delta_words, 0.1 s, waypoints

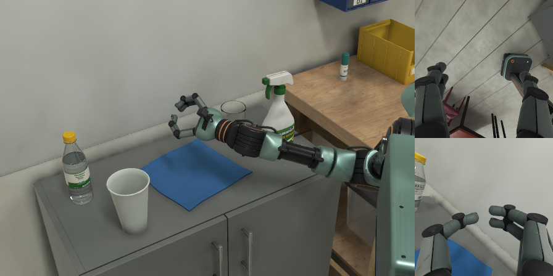R -114 768 1241, -83 -6 55, 48 -57 67, 16, tips 0 -17 129, 12 16 130, -12 16 130. L -145 610 150, 0 100 0, 26 0 97, 126, tips 0 75 145, 12 -74 147, -12 -74 147. Camera 979, -2 57 82, 100 3 0

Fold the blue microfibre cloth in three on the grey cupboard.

R right 6 down 28 away 19 tipnear 14 cw 7 tipright 6 close 1t500500500i500500500m500500500 L right 0
